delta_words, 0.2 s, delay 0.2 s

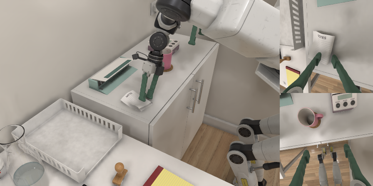R 286 486 1117, 0 100 0, 52 0 85, 124. L 28 639 832, -21 95 -25, 60 33 73, 38. Camera 1469, 0 60 80, 100 0 0

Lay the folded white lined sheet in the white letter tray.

R right 0 L down 10 tipaway 5 tipright 4 close 16
